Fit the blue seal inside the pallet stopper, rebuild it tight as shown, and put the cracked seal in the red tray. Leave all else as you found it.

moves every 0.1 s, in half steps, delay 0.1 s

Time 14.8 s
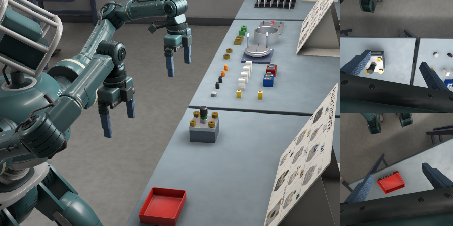C527 R455681594499600499548501588110e417651534 L497683692500600499548501588110e440646737

hold
B502502502
B507508508
B514515516
B520523524
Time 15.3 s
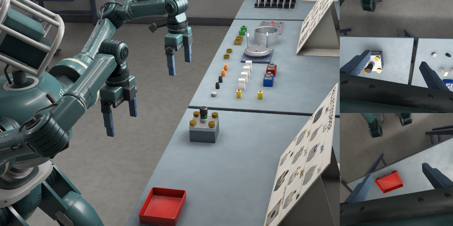C527 R459681597500600499546501589110e423651536 L499683697500600499545501589110e442646740

B524528529
B526531532
B528532534
B527532533
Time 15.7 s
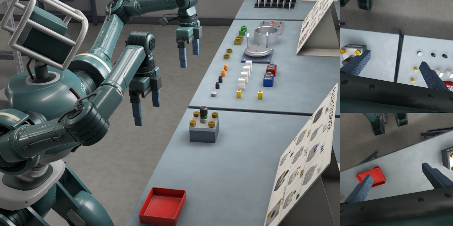C527 R478681613499600499537501593110e448651548 L508683715500600499537501593110e447646753

B525529530
B521524526
B516518520
B509511511
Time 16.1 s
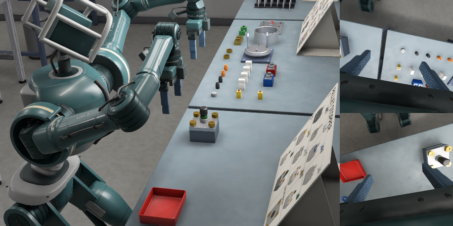C527 R493682627499600499530501595110e468651560 L515683732500600499529501596110e450646764

hold
hold
hold
hold
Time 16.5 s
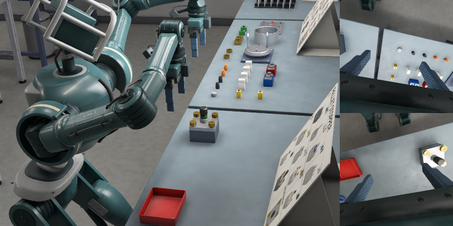C527 R494681628499600499529501596110e469651561 L515683732500600499528501596110e451646765

hold
hold
R499500479e488492480 L500502482500500500460
R498500456e473482460 L499506462500500500460
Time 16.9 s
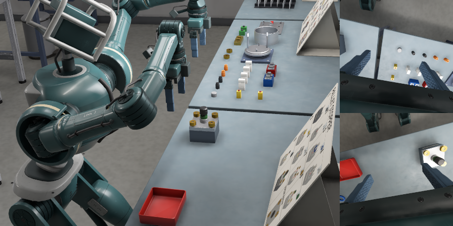C527 R494681626500600499529501596110e468650559 L515684731500600499528501596109e451646764

R496500433e455472443 L499508439500500500460
R496500419e443468435 L500510424500498500460
R492500413 L498512420500498500460
R491500411e453504434 L496512419500498500468
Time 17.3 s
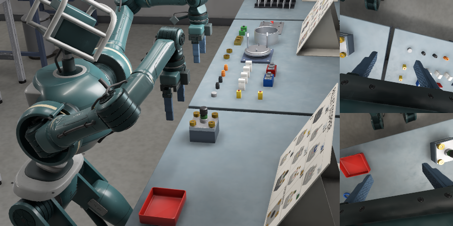C527 R493681609500600499529501596110e458646545 L515686716500600500528501596073e455639759

R491500411e443496440 L496514419
R491498412 L499514419
R491500412e450514448 L499512419
R493502411e447508455 L499510417e535476457
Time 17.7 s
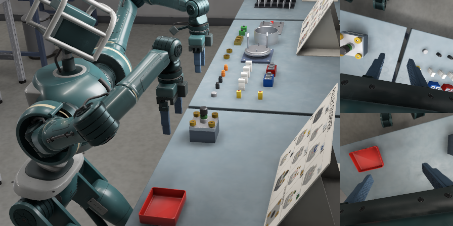C527 R491682590500600499529501596110e446648532 L514689698500600500527500596050e461630749

R491500412e442504459 L499510417498498499500e543490464
R490498419 L499508421e548500466
R491498433 L500508420e552502464
R496500451 L501510418e554504460
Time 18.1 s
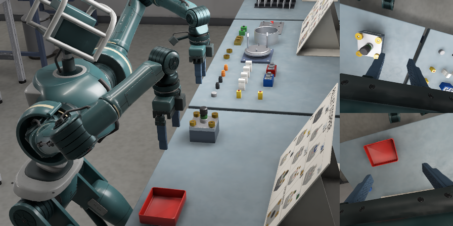C527 R489681572500600499529501596110e435650524 L514691680500600500526500597050e472628740

R499500475 L500512420498498499500e554506456
R499500493 L501512422e552508455
L503510437e547512461
L502506456e533514474
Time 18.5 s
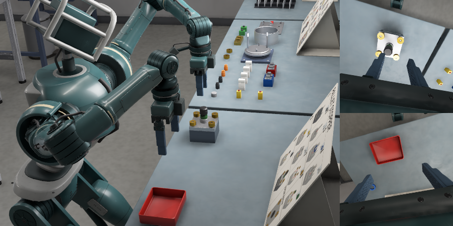C527 R488681569500600499529501596110e433651523 L514693663500600500525500597050e483630730

L500504478
L501502494
hold
hold
L501514503500498500490e512514506
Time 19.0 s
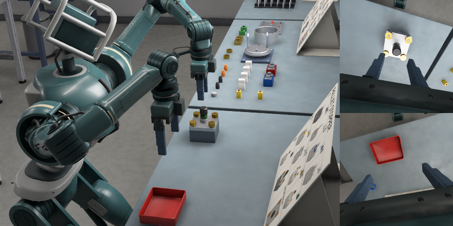C527 R488681569499600499529501596110e433651523 L514694660500600499525501597050e485631728

L501530503e521528511
L502544501
L502550501
L500546500
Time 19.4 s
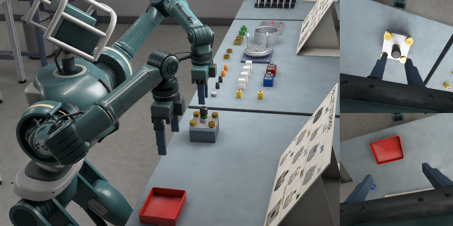C527 R488681569499600499529501596110e433651523 L514701661500600499524501597040e489636730

L500540500
L500530500
L500522500
L498512499
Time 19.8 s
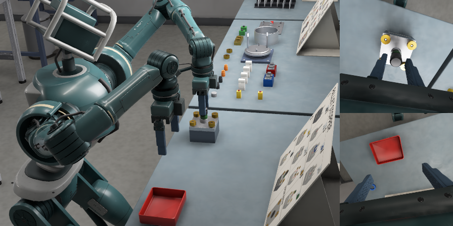C527 R488681569499600499529501596110e433651523 L514709661500600499524501597040e491637729

hold
hold
hold
L500498500500500500460
hold
